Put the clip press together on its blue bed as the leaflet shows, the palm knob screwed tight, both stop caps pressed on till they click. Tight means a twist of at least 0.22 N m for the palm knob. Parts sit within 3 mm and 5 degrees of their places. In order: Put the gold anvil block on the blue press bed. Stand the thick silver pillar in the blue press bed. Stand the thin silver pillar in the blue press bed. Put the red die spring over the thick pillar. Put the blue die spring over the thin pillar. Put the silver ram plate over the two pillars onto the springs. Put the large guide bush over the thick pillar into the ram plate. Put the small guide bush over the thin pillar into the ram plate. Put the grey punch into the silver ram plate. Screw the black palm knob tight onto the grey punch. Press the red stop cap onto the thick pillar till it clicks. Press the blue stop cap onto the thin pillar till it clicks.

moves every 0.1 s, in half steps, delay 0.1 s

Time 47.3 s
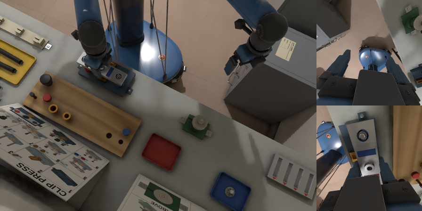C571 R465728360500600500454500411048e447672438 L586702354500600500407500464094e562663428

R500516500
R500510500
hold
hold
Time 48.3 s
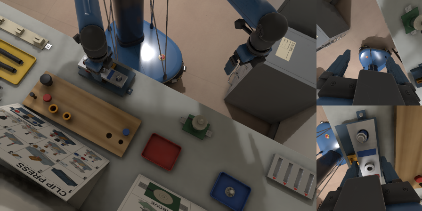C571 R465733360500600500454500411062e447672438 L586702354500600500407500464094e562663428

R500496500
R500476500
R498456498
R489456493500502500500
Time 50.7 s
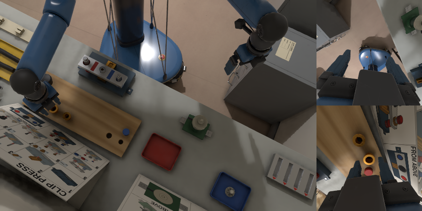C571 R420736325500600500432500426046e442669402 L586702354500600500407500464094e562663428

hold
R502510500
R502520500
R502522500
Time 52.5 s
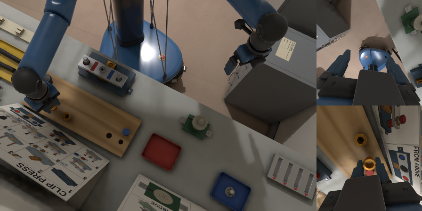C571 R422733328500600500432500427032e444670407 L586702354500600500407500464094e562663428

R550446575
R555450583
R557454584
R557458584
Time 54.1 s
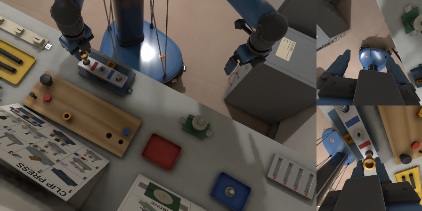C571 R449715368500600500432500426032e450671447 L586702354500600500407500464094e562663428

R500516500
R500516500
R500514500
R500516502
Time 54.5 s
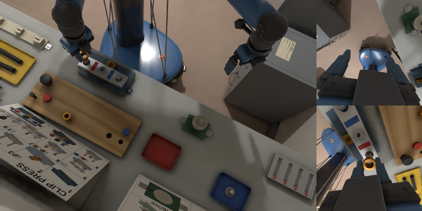C571 R449718368500600500432500426032e450671447 L586702354500600500407500464094e562663428

R500518500
R500522500
R500528500
R500524500
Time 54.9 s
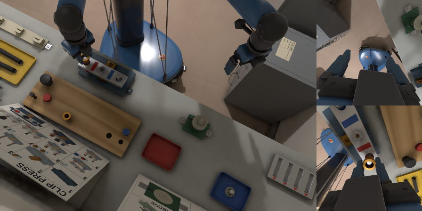C571 R449722368500600500432500426032e450671448 L586702354500600500407500464094e562663428

R500518500
R500516500
R500516500
R500512500
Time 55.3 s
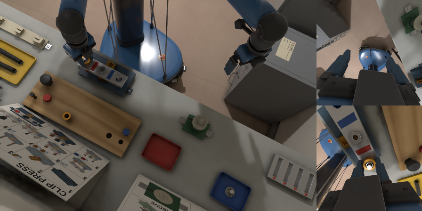C571 R449727368500600500432500426032e450671448 L586702354500600500407500464094e562663428

R500510500
hold
hold
hold
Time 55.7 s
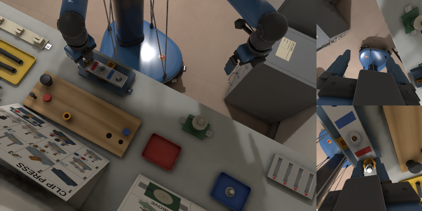C571 R449729368500600500432500426032e450671448 L586702354500600500407500464094e562663428

hold
R500502500500500500514
R500502500500500500512
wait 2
R500500500
hold
R500484500
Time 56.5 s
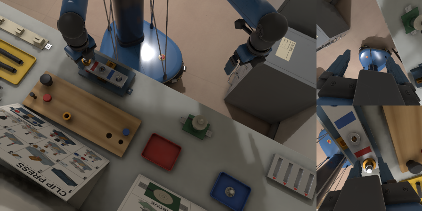C571 R449730368500600500432500426044e450671448 L586702354500600500407500464094e562663428

R500458500
R497446488
R491452469
R482468446
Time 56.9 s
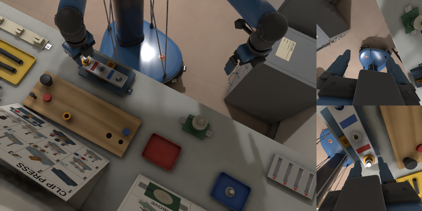C571 R449722367500600500432500426044e450671447 L586702354500600500407500464094e562663428

R474490422
R470510409500500500497
R467524403
R467534403
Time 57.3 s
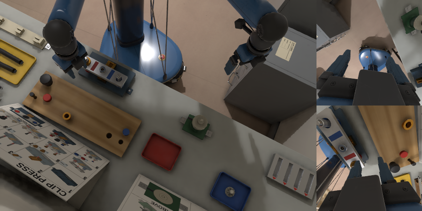C571 R444719351500600500432500426044e450673430 L586702354500600500407500464094e562663428

R468538405
R470540407
R470544413
R476544428
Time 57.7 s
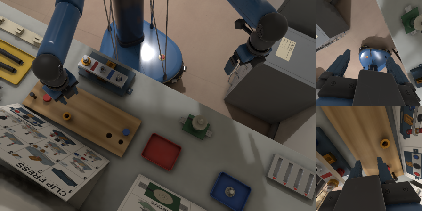C571 R437728330501600501432501426041e447671409 L586702354500600500407500464094e562663428

R485538451
R491526475
hold
hold
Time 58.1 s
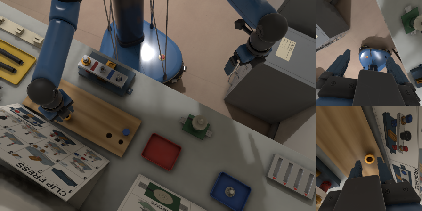C571 R433736318500600500432501426041e445667397 L586703354500600500407500464094e562663428

hold
hold
hold
R500502500
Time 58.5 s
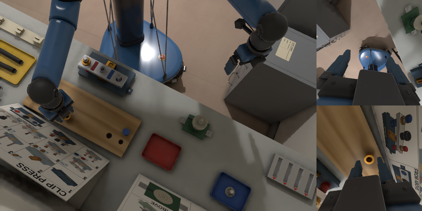C571 R433736318500600500432500426041e445667397 L586702354500600500407500464094e562663428

R500502498
hold
R500500500
hold
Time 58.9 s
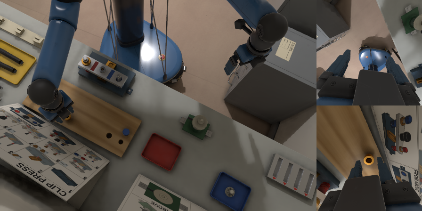C571 R433736318500600500432500426041e445667396 L586702354500600500407500464094e562663428

hold
R502510500
R502520500
R502520500
R500516500500500500479
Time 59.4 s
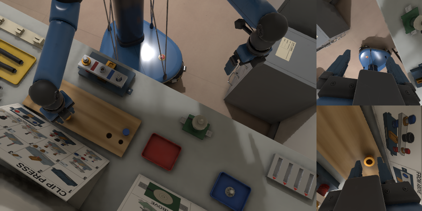C571 R433739318500600500432500426041e445667396 L586702354500600500407500464094e562663428

R500512500
R500506500
hold
hold
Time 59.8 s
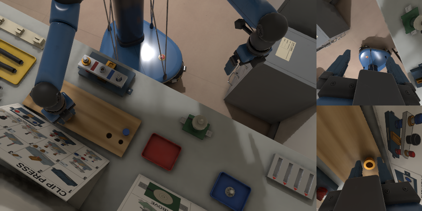C571 R433742318500600500432500426033e445667395 L586702354500600500407500464094e562663428

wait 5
R500498502
hold
hold
hold
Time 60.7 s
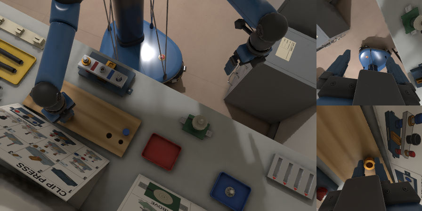C571 R433742318500600500432500426029e445667396 L586702354500600500407500464094e562663428

R500488502
R504476504
R517468512
R533464525
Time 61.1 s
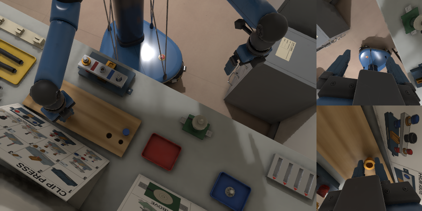C571 R435737319500600500432500426029e445668398 L586702354500600500407500464094e562663428

R550460537
R565456547
R574454554
R574456556
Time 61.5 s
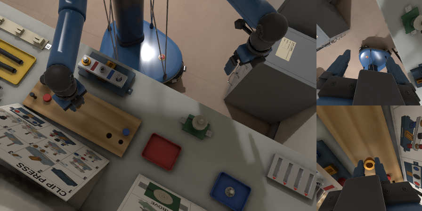C571 R446729327500600499432499426029e448670406 L586702354500600500407500464094e562663428

R574458554
R576458554
R576462554
R576468554
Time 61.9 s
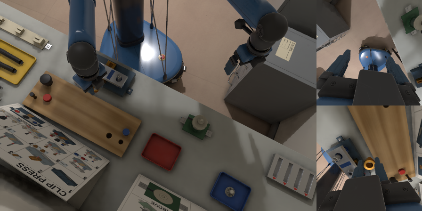C571 R463719340500600499432499426029e451672417 L586702354500600500407500464094e562663428

R572476551
R563484545
R546494533
R528502519
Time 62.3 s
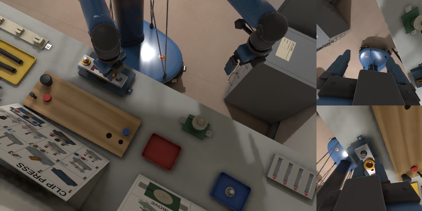C571 R478715350500600499432499426029e451673424 L586702354500600500407500464094e562663428

R513504509
R504502504
hold
hold
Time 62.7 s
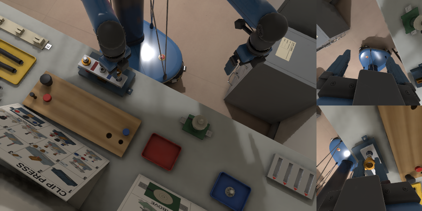C571 R480715352500600500432500426029e451673425 L586702354500600500407500464094e562663428

R500506500
R500514500
R500516500
R500516500
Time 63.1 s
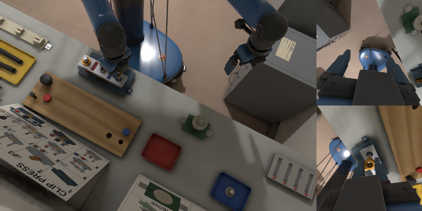C571 R480717352500600500432500426029e451673425 L586702354500600500407500464094e562663428

R500516500
R500516500
R500522500
R500528500
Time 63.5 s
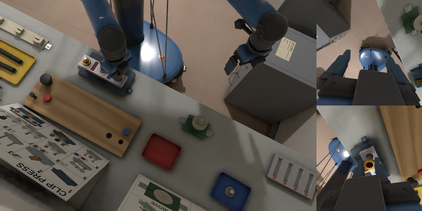C571 R481721352500600500432500426029e450673425 L586702354500600500407500464094e562663428

R500524500
R500518500
R500516500
R500516500
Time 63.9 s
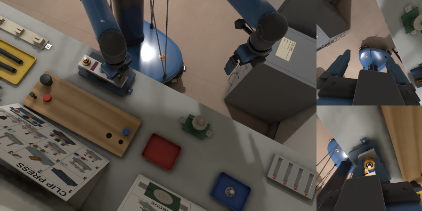C571 R480727352500600500432500426029e450673426 L586702354500600500407500464094e562663428

R500514500
R500510500
hold
R500500502
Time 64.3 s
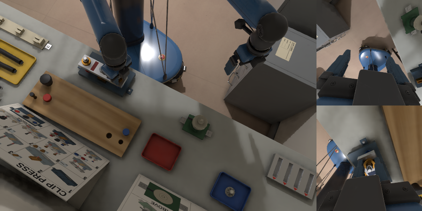C571 R481729352500600500432500426029e450673426 L586702354500600500407500464094e562663428

hold
R500500500
R500500500500500500515
R500500500500500500513
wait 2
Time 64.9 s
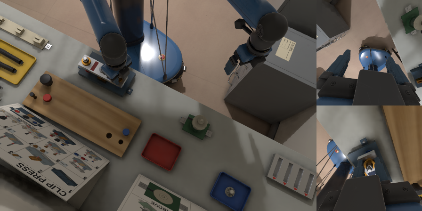C571 R481729352500600500432500426032e450673426 L586702354500600500407500464094e562663428

hold
hold
R500496500
R500484500
R498470500
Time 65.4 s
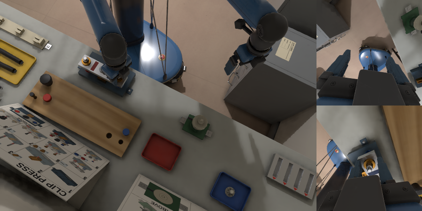C571 R481729352500600500432500426042e450673426 L586702354500600500407500464094e562663428

R496462500
R490458499
R469462495
R445472490500500500486
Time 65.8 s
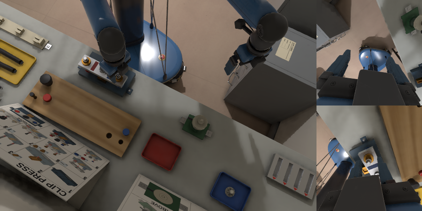C571 R479721352500600500432500426042e450673426 L586702354500600500407500464094e562663428

R420484486
R404496482
R395506481500500502500
R393514481
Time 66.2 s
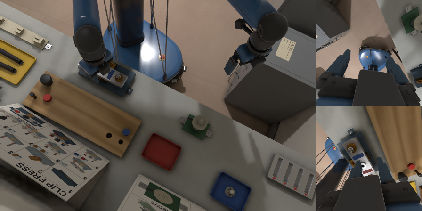C571 R463717349501600500432501426042e450673427 L586702354500600500407500464094e562663428

R393518481
R393522481
R393526481
R395528481
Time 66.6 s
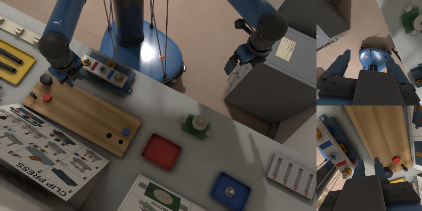C571 R439721345501600500432501426028e449673423 L586702354500600500407500464094e562663428

R393528481
R393528481
R399526481
R412524483
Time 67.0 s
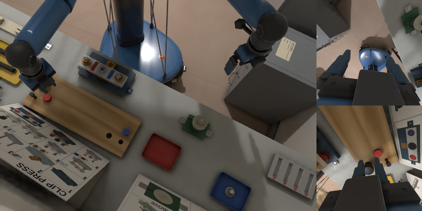C571 R416728340501600500432500426028e444672415 L586702354500600500407500464094e562663428

R434520489
R461516492
R483510496
R496502498
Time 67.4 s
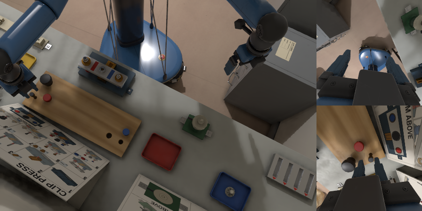C571 R401732338500600500432500426028e439670408 L586702354500600500407500464094e562663428

hold
hold
R500512500
R502524500
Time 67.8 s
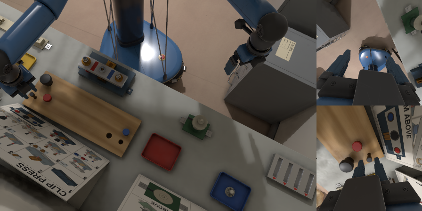C571 R401732337500600500432500426028e439670408 L586702354500600500407500464094e562663428

R502524500
R500520500500500500480
R500514500
R500506500
